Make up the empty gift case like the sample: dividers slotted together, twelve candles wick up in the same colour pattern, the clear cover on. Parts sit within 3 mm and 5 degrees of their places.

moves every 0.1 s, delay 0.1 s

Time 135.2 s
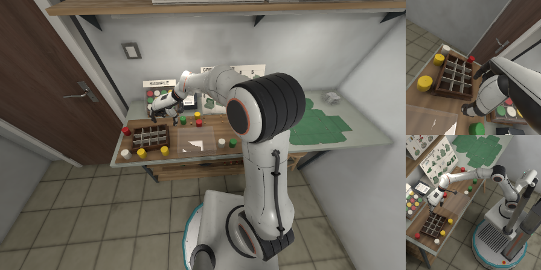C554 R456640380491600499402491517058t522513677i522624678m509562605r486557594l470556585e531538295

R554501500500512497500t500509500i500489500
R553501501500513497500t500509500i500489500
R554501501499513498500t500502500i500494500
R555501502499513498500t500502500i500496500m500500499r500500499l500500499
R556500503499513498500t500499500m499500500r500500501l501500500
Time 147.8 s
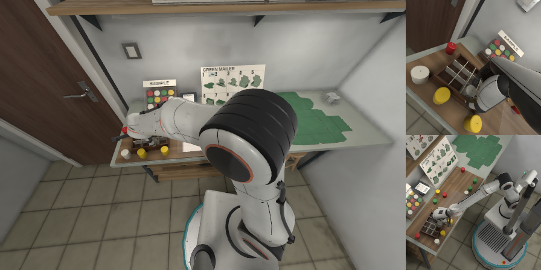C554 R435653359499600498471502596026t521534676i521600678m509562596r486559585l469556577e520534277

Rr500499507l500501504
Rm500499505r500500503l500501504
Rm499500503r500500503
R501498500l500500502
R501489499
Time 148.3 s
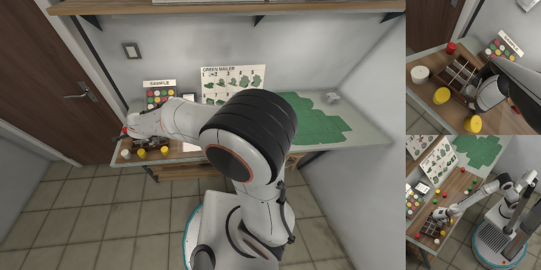C554 R435653359499600498471502596026t521533676i521600678m509561604r486557593l469557582e520534277

R498479501500501500500t500496500i500503500
R483478507500504500500t501495500i500504500l501499501
R466485515500508500500
R455494519500510499500l501499501
R451497521501511500500t500499500
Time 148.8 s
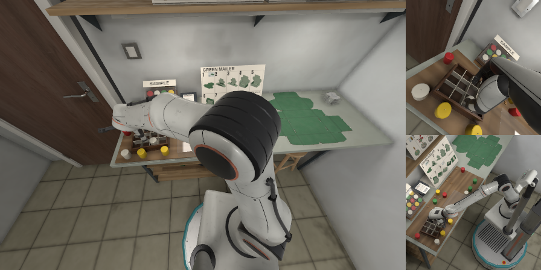C554 R425645364498600498479502598033t522529676i522604678m508562605r486557594l470556584e516536279

R452499522501511500500
R453499522501511501500
R459499520501510501500
R464499516502508501500
R467500514502507501500
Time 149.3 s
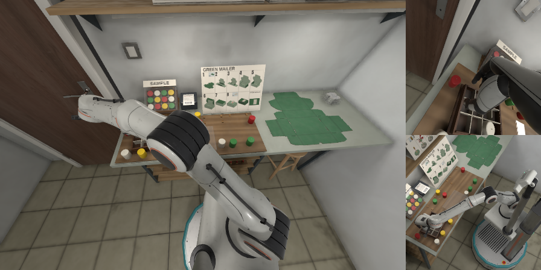C554 R401644376499600498499502600034t522528676i522604678m508562605r486557594l470555584e494555290

R471502512501506501500
R477505509501505501500
R485503506501503501500
R493501502501502501500
hold
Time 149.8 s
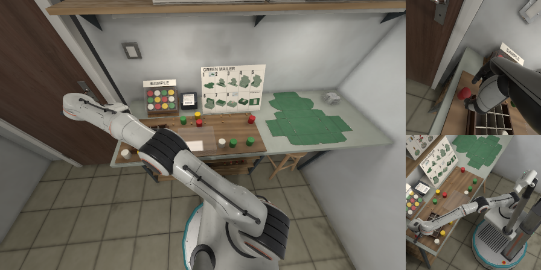C554 R388646381498600499509501600034t522528676i522604678m508562605r486557594l470555584e481576295

hold
R500498500
hold
hold
R501509499
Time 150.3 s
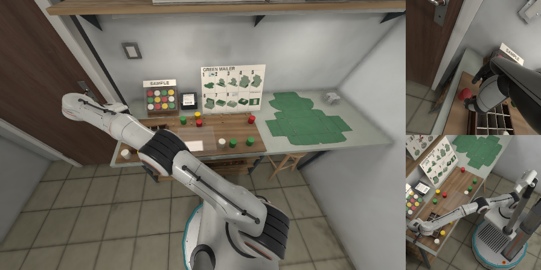C554 R387646381498600499509501600034t522528676i522604678m508562605r486557594l470555584e480577295

R501518498500499500500
R501521498
R501515499
R502508499
hold
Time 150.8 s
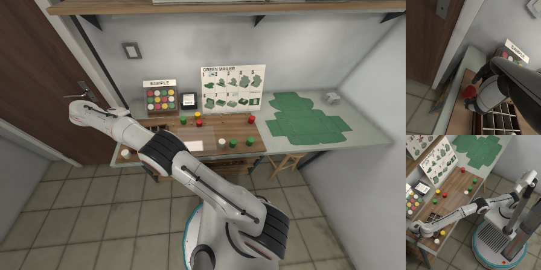C554 R387655381498600499508501600034t522528676i522604678m508562605r486557594l470555584e480578296

hold
Rt500502500i500497500
Rt500508500i500492500
Rt500511500i500488500
Rt500511500i500488500
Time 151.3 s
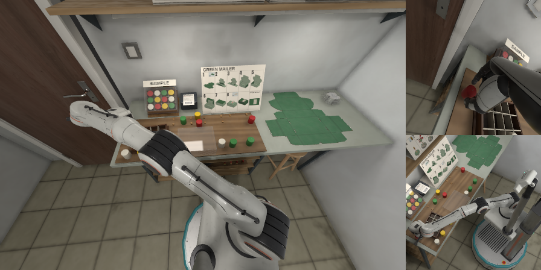C554 R388655381498600499508501600027t522533676i522600678m508562605r486557594l470555584e480577296

Rt500508501i500495500
Rt500499500i500497499
Rt500504498i500493497m500500498r499500497l500500498
Rt500509497i501488497m500500495r500500496l501500496
Rt501512497i501489497r500500496
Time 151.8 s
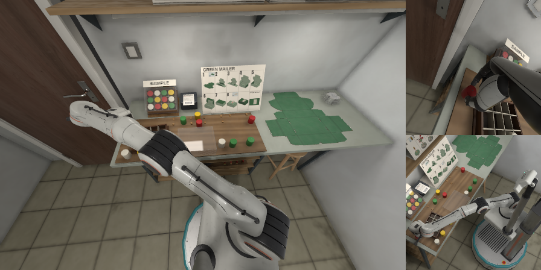C554 R388655381498600499508501600020t521536677i522593678m509562604r486557592l470556583e480577296

Rt501513497i501489498m500500495r500500496l501501496
Rm500500496r500500496l501501496
Rm500500496r500500496
Ri502488497m500500496r500501496l500501497
R501497499m500500496r499501496l500501497
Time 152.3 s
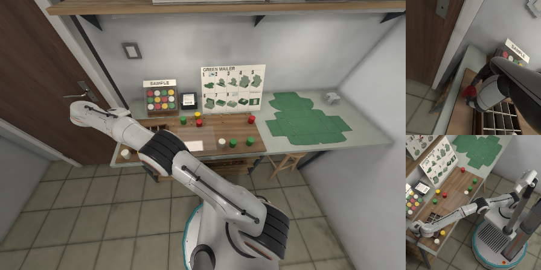C554 R388655381498600499508501600019t521538676i521593678m509562597r487557586l471557577e480577296

R501486499m500500496r499501496l500501497
R503473498i501488497m500500496r499501496l500501497
R512462495m500501496
R523460492
R533468489m500502498r500502499l500501499
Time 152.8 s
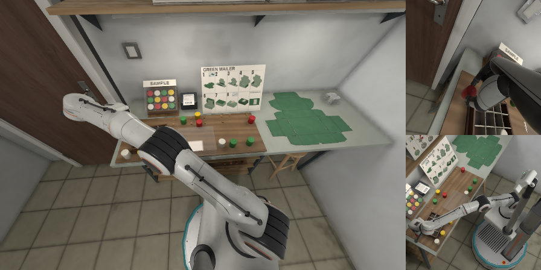C554 R391643379498600500508501600019t521537676i521593678m509563590r486558581l469558573e482572294

R539484487
R545494485
R549498485r500502499
R554500484
R555500484
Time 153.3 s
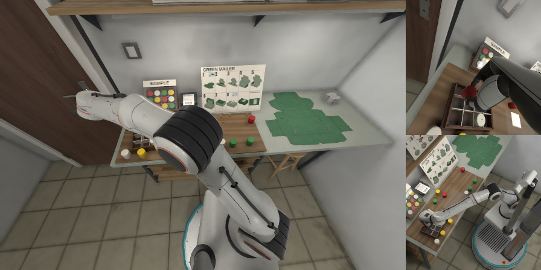C554 R413637372497600500508500600020t521537676i521593678m509564589r486560580l469559572e500548286

R554499483
R553500483
R548503484
R541507486
R530512491
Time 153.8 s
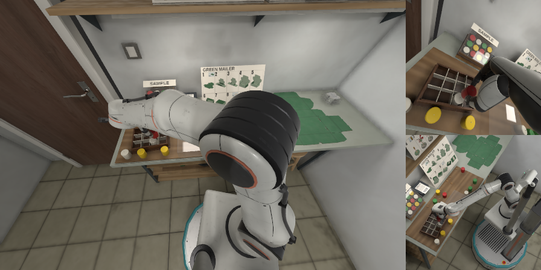C554 R440638363497600500508500600020t521537676i521593678m509564589r486561579l469559572e520534276

R514514496
R503511499500501499500
hold
R501500500
hold
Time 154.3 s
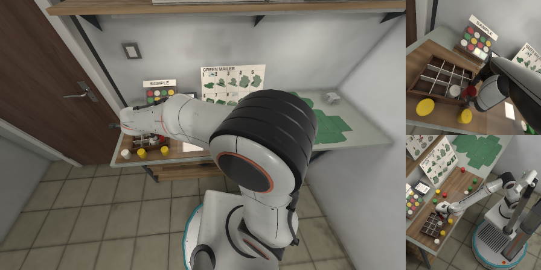C554 R446644362498600500509500600020t521537676i521593678m509564589r486561579l469559572e523532274

hold
hold
R501503500
R502507500499500500500
R502513500
R501516500
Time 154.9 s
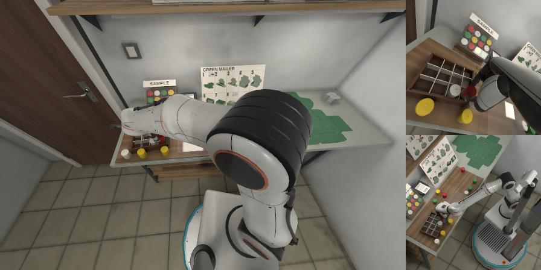C554 R446646362498600499509501600020t521537676i521593678m509564589r486561579l469559572e522533275

R501515499
R502510499
R502505500
R501502500
hold
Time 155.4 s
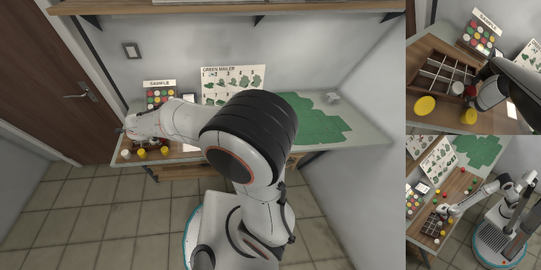C554 R446652362498600499509501600020t521537676i521593678m509564589r486561579l469559572e520534277

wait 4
R500499500
R500500500t500509498i501491498
Rt500503499i500497499
Rt500499500i500501500
Rt500499500i500501500
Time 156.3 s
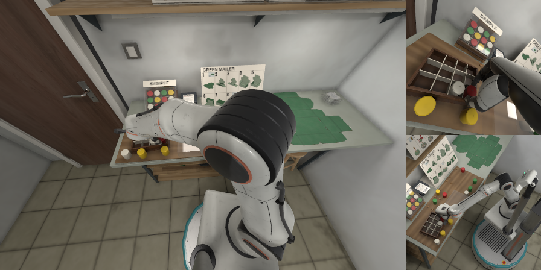C554 R446653362498600499509501600021t521537676i521594678m509564589r486561579l469559572e519534277

Rt500498500i500502500
Rt500498500i500502500
Rt500497500i500503500
hold
Rt500499500i500503500m500498507r500498506l501498505
Rm500497510r500498505l500498504
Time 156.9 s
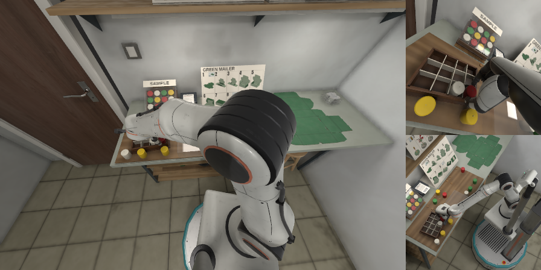C554 R446653362498600499509501600027t521533676i521598678m509564589r486561579l469559572e519534277

Rm500497511r500497510l501497508
Rm500500508r500499506l500499505
Rm500501506r499500505l500500505
Rm500500503r500500503l500500502
Rm500500503r500500503l501500502
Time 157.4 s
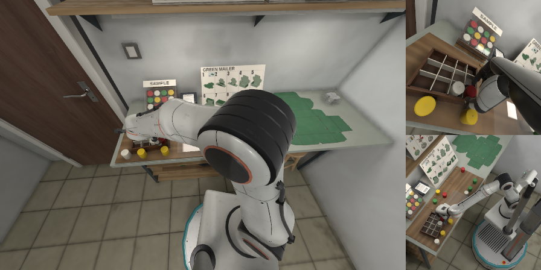C554 R446653362498600499509501600027t521533676i521600678m509562602r486558590l469556581e519534277

R501497500l501500502
R502487500r500499502l501500502
R505478501t500497501i500503500
R520478505t500495501i500504500l501499501
R537485510i500504500
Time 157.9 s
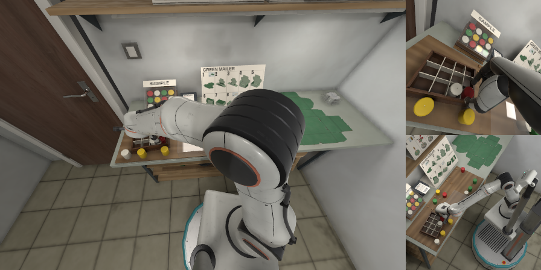C554 R447648362498600499509501600028t521532676i521601678m509561605r486557593l470556584e522533275

R549492514
R553497516
R555500516
R554500515
R553500514
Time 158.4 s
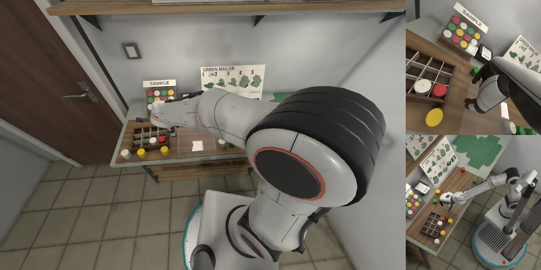C554 R471644370497600499508502600034t521528677i521605678m509562605r486557594l470556584e535529271

R552500515501500499500
R553499516
R553499516
R552498515
R553499514
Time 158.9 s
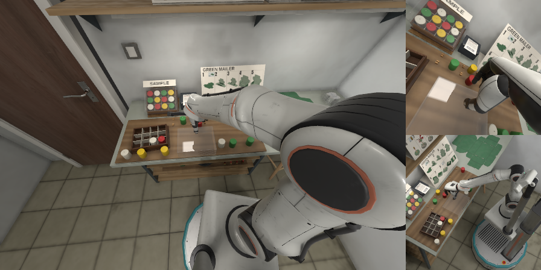C554 R500644378497600499508501600034t521528677i521605678m509562605r486557594l470556584e543527267

R552498515
R551499516
R552499516
R554499516
R555498516
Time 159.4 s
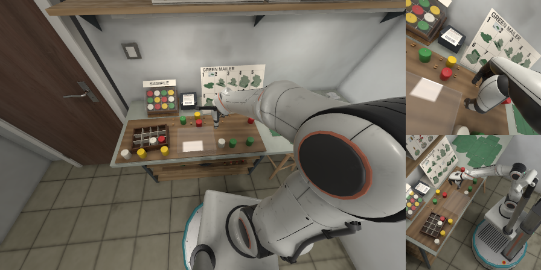C554 R528644386497600499508502600034t521528677i521605678m509562605r486557594l470556584e547527267

R554499516
R554499515
R553498514
R553499514
R552500515
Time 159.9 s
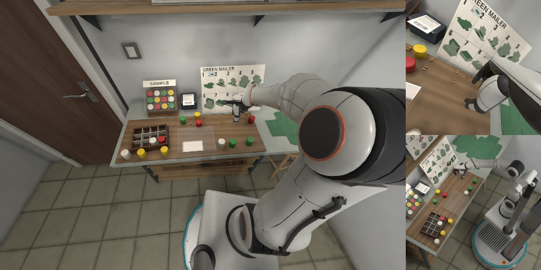C554 R556644395497600499508501600034t521528677i521605678m509562605r486557594l470556584e551528274

R552501515
R550501514
R540502511
R527504507
R514503503
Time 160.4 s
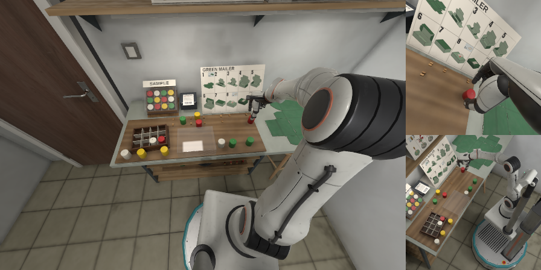C554 R582645402497600499508502600034t521528677i521605678m509562605r486557594l470556584e558532284

R506501501
hold
hold
hold
hold
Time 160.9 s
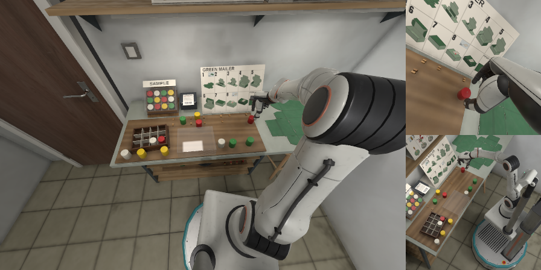C554 R586646404498600499508501600034t521528677i521605678m509562605r486557594l470556584e560533286

hold
R499499498
hold
hold
hold
R499510499
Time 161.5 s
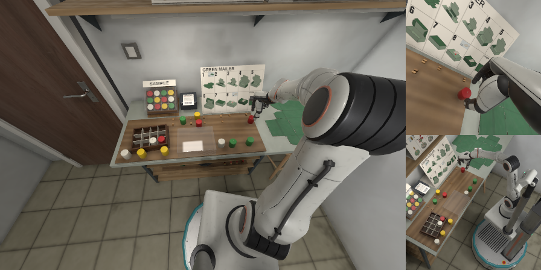C554 R586646404498600499508501600034t521528677i521605678m509562605r486557594l470556584e559532286

R498520499
R498522499
R499515500
R500508499
hold
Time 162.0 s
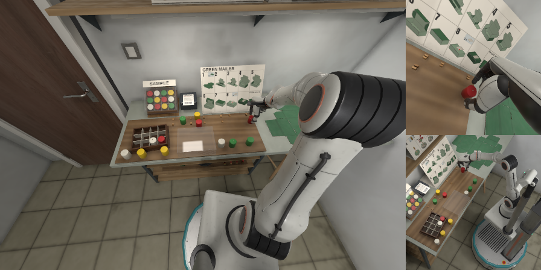C554 R585655404498600499508501600034t521528677i521605678m509562605r486557594l470556584e560534289

hold
Rt501505500i500497500
Rt501511500i500491500
Rt500514500i500487500
Rt500502500i500495500
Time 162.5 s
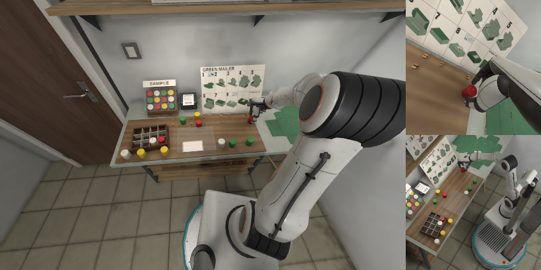C554 R586655404498600499508501600024t522535677i522600678m509562605r486557594l470556584e561534290

Rt500505499i500495499m500500499r500500499l500500499
Rt501509497i501492497m500500496r500500496l500500497
Rt501514496i501489497m500499495l501500496
Rm500500495r500500496l501501496
Ri501488497m500500495r500500496l501501496
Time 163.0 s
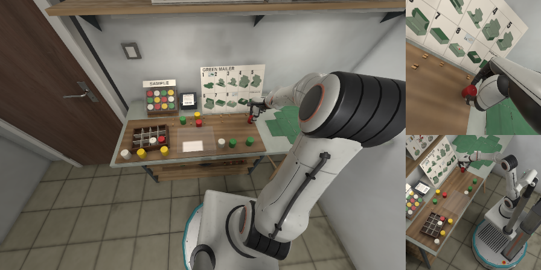C554 R586655404498600499508501600017t522540676i522595678m509561601r486557590l470556581e561534290

Rm500500495r500500496
Rt500511498m500500496r500501496l500501497
R500497499m500500496r500501496l500501497
R499487500m500500496r500501496l500501497
R497474500i502489498m500500496r499501496l500501497
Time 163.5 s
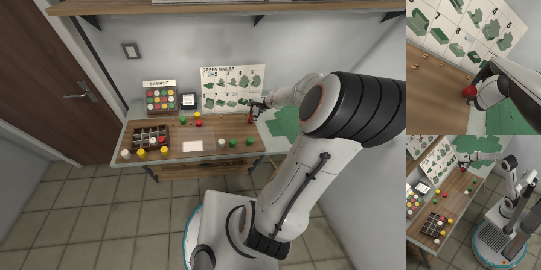C554 R585654404498600499509501600018t521539676i521595677m510562594r486557584l470558576e561534290

R489463498
R477460495m500502498r499502498l500501498
R462471493
R451484492
R447496491m500501499r500502499
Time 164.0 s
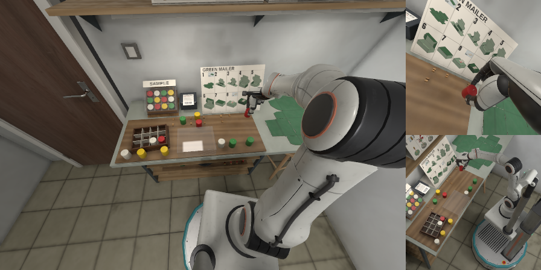C554 R573638402498600500509500600018t521540676i522595678m510563590r486559580l469559573e555530280

R445500490
R444500490
R446498491
R445499491
R445499492
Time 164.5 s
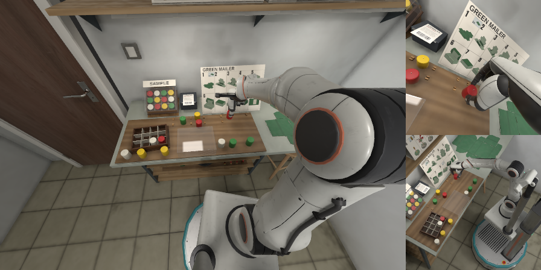C554 R544637398499600500509500600019t521540676i522595678m510564589r486561580l469559573e549528273

R444499491
R444498490
R445498490
R446499491
R446499491
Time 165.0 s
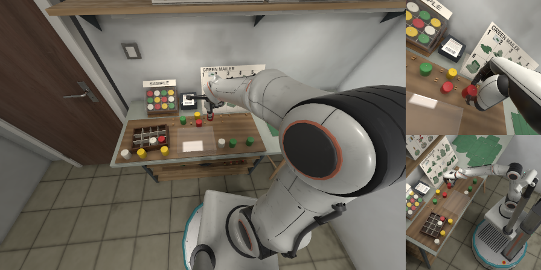C554 R513637394499600500509500600019t521540676i522595678m510564589r486561580l469559573e544528272

R446498492
R448499491
R448500491
R447500491
R445500492
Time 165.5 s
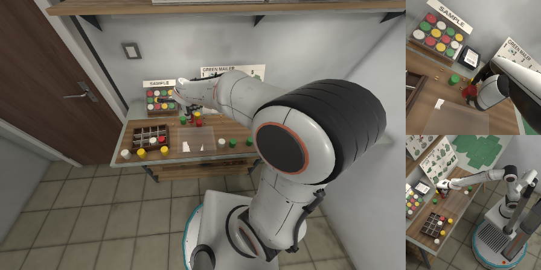C554 R484637390499600500509501600019t521540676i522595678m510564589r486561580l469559573e536530276

R447500491
R446499489
R447499489t502511497
R446499490
R446500491
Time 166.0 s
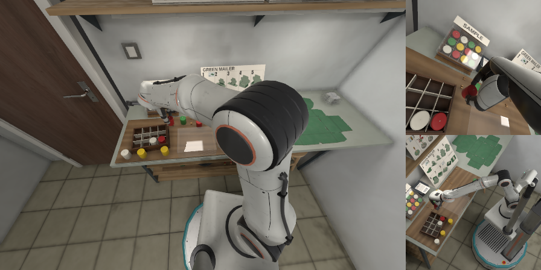C554 R454637385499600499509501600019t522540676i522595678m510564589r486561580l469559573e524534282

R447501492
R454506494
R463510495
R481513497
R495512498
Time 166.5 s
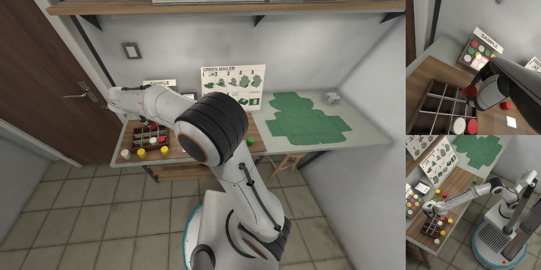C554 R430641382499600499509501600019t522540676i522595678m510564589r486561580l469559573e509542287

R502508499
R502503499
hold
hold
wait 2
R502499499
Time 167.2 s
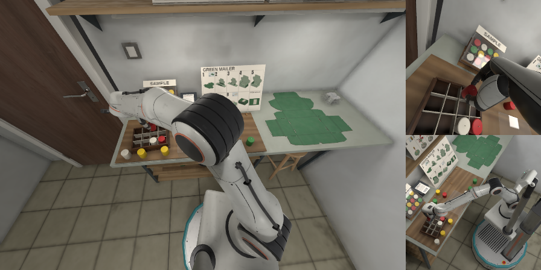C554 R429644382498600499509501600019t522540676i522595678m510564589r486561580l469559573e508544288

R503499500
hold
hold
hold
R502502500
R504506500
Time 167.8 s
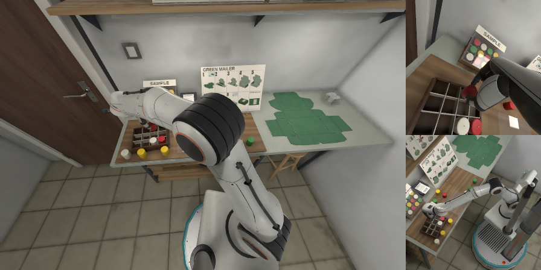C554 R430644382498600499508501600019t522540676i522595678m510564589r486561580l469559573e508543288

R504512500t499511498i501488497
R502515500
R501515500
R501511499
R502506499
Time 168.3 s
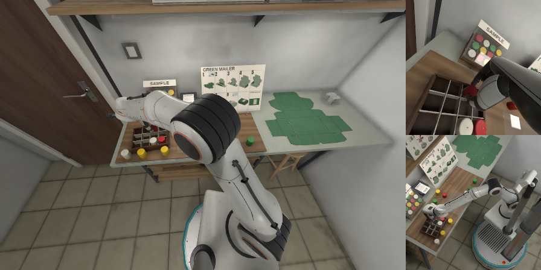C554 R431651383498600499508501600019t521539676i521595678m510564589r486561580l469559573e507545290

R501502499
hold
hold
hold
R500499499
R499500499
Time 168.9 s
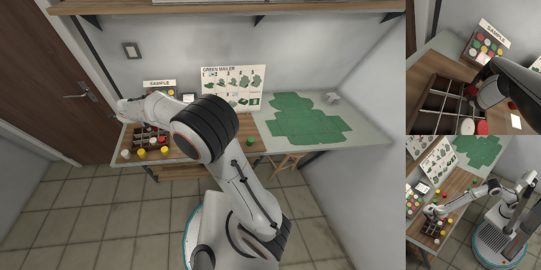C554 R431653383498600499508501600019t521539677i521595678m510564589r486561580l469559573e506545290

R499500499
R499500498t501509498i501491498
Rt500503499i500497499
Rt500499500i500501500
Rt500499500i500501500
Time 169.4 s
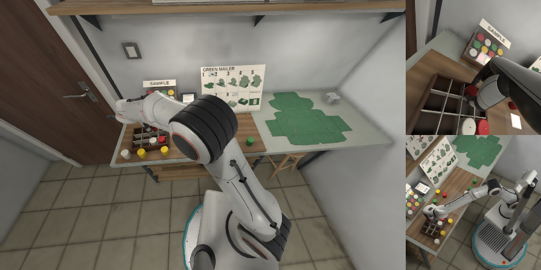C554 R430653382498600500509501600019t521539677i521595678m510564589r486561580l469559573e506546290

R501500500t500498500i500502500
Rt500498500i500503500
Rt500497500i500505500
hold
Ri500504501
